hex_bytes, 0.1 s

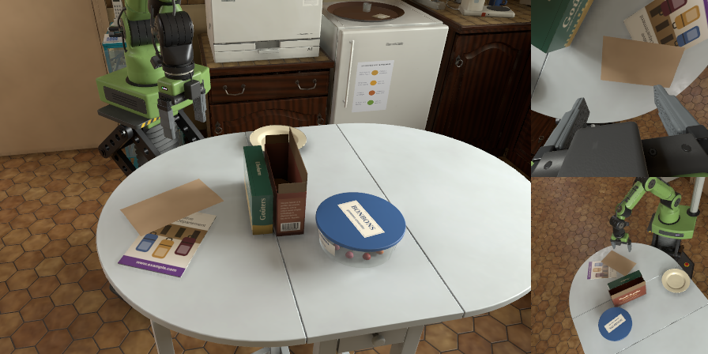R -190 477 917, 0 100 0, -57 0 -82, 94. Camera 690, 0 57 82, 100 0 0

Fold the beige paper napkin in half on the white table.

7F87FE8028017FF7FF000
